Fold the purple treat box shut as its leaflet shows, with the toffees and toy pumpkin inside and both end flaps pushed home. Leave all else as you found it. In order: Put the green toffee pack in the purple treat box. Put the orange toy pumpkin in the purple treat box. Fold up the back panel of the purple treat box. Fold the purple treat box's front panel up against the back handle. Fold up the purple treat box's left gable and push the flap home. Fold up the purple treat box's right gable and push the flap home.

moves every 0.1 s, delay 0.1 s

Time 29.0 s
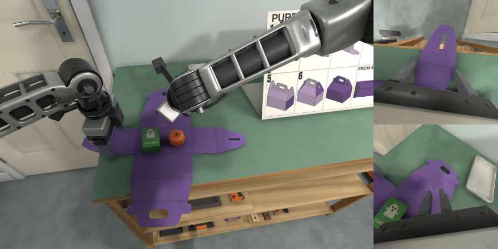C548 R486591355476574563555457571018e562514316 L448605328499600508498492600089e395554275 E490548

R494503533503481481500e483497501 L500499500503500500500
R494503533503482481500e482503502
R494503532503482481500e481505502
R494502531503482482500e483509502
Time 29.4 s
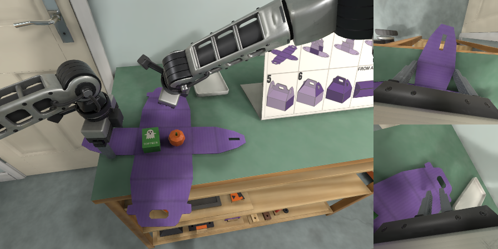C548 R484593369481578560519443580018e553515316 L448605328499599510498490599089e395554274 E490548

R496502524502486486500e487510502
R498502515501491490500
R499501507
hold
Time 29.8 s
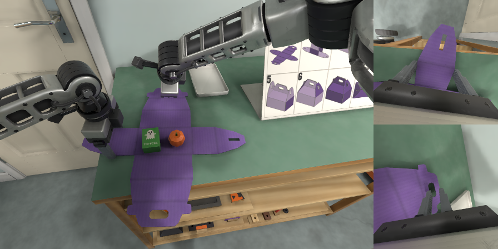C548 R482594377485579559498440580018e549518317 L448606328499599510498490599089e395554274 E490548

hold
hold
R500502503
R499506506
R498512509
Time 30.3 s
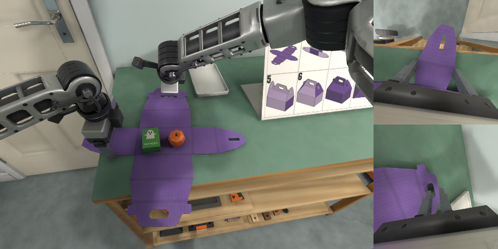C548 R482595378485579559499440580018e548519317 L448606328499599510498490599089e395554274 E490548

R497515512
R497515512
R498512509
R499508506
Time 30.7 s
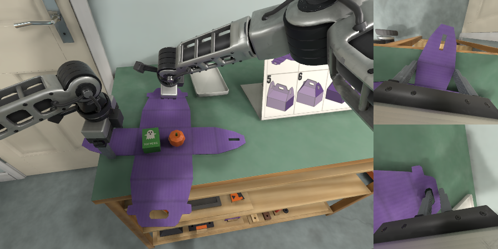C548 R481601383485579559499440580018e545525317 L448606328499600510498490599089e395554274 E490548

R499505504
R499503502
hold
hold
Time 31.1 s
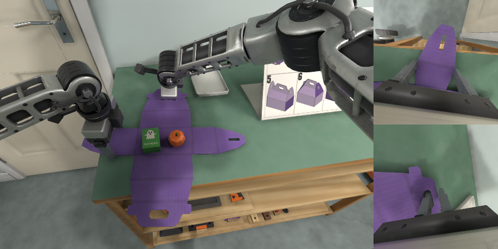C548 R481603384485579559499440580018e544527317 L448606328499600510498490599089e395554274 E490548

R500499500500500500497
hold
R500499500500500500497
R501496499498500500500 L500501500498500499500
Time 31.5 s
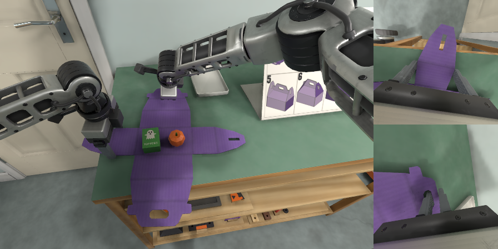C548 R481603384485579559499440580013e544527317 L448606328499599510497490599089e395554274 E490548

R500491497494500499500 L500503500495500499500
R500484492490500499500 L500504500493500500500
R499477488487500500500 L500504500493500500500
R499474485487500500500
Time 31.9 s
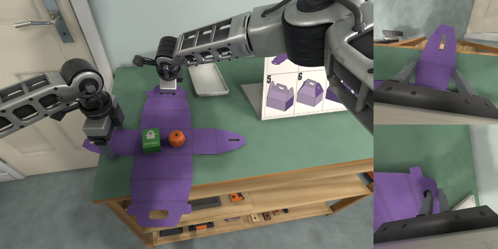C548 R481596381485586548498451587015e545523317 L448607328500600501498499600089e397554276 E490548

R499474484488499500500
R500475481488499500497
R500476479488500499500
R500478477488500499503
